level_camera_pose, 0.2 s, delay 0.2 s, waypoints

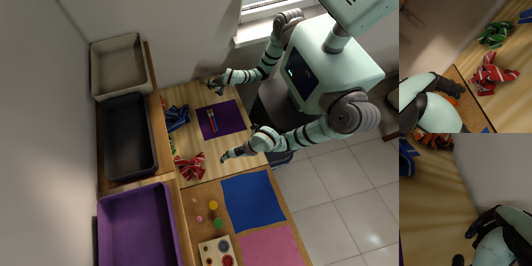R 24 885 655, 0 100 -1, -77 1 64, 16, tips 14 19 90, 14 59 91, 5 36 62. L 95 772 216, 0 100 0, 97 0 26, 81, tips 13 10 103, 18 -89 104, 3 -90 105. Base. Camera 955, -6 92 40, 100 7 0
R506721414500600499423501564016t500500500i500500500m500500500 L524693304500600500597500526081t500500500i500500500m500500500 B500500500

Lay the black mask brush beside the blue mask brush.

R506721424500600500442500582016t500501499m500500498 B500500501
